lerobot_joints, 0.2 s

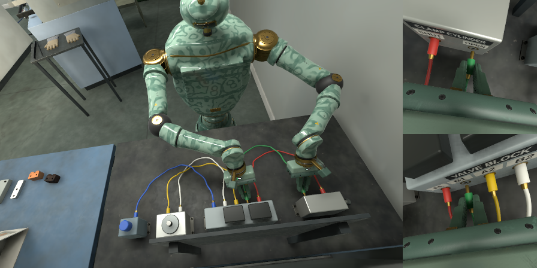R joints 88 4 -92 70 73 -73 -81, 632 58 52, 52 20 -83, 0 -97 -23, 13. L joints 78 48 -76 92 76 -80 -109, 630 280 54, 51 1 -86, 1 -100 -1, 14. Torso joints 295. Base. Camera 825 -44 809, -56 -5 -83, 9 99 -12
{"right_j1.pos": 87.9, "right_j2.pos": 3.9, "right_j3.pos": -92.0, "right_j4.pos": 70.1, "right_j5.pos": 73.3, "right_j6.pos": -72.6, "right_j7.pos": -80.6, "right_grip.pos": 12, "left_j1.pos": 77.7, "left_j2.pos": 47.7, "left_j3.pos": -75.7, "left_j4.pos": 92.5, "left_j5.pos": 75.6, "left_j6.pos": -79.7, "left_j7.pos": -109.1, "left_grip.pos": 12, "t1.pos": 294.7, "forward.pos": 0.0, "left.pos": 0.0, "turn_left.pos": 0.0}

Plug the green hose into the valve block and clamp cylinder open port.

{"right_j1.pos": 87.8, "right_j2.pos": 3.4, "right_j3.pos": -91.7, "right_j4.pos": 68.5, "right_j5.pos": 73.4, "right_j6.pos": -71.9, "right_j7.pos": -82.0, "right_grip.pos": 0, "left_j1.pos": 77.9, "left_j2.pos": 47.0, "left_j3.pos": -75.6, "left_j4.pos": 91.1, "left_j5.pos": 75.6, "left_j6.pos": -79.4, "left_j7.pos": -109.9, "left_grip.pos": 0, "t1.pos": 294.7, "forward.pos": -0.2, "left.pos": -0.1, "turn_left.pos": 0.0}
